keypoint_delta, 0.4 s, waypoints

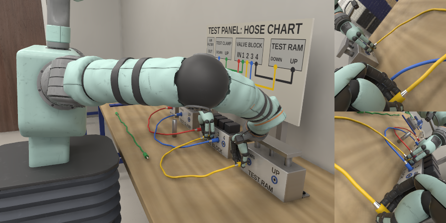R 215 362 730, 9 99 3, -31 0 95, 8, tips 13 26 105, 20 47 105, 5 47 105. L 143 362 937, 5 100 1, -35 0 94, 8, tips 11 -26 105, 20 -47 105, 4 -48 105. Base. Camera 411, 0 27 96, 100 0 0

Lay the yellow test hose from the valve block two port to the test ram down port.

R506499502490501506495501490t502522492i498490496m500490495 L506500501495500490489500506t502479492i498509496m500509496 B500500500
